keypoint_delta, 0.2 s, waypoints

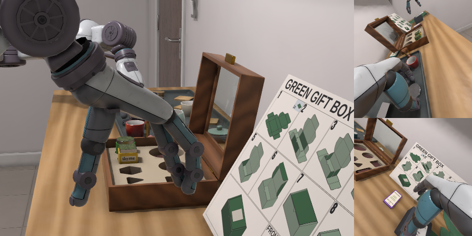R -53 259 635, 0 100 0, 91 0 42, 119, tips 21 -14 152, 30 130 154, 6 130 155. L -136 390 1491, 0 100 0, -50 0 87, 57, tips 21 -19 153, 30 -96 154, 6 -97 155. Base. Camera 423, 0 26 97, 100 -1 0

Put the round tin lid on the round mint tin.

R500500500t500500500m500500500 L500502500498499504502499496t500499500i500500500m500500500 B500500500
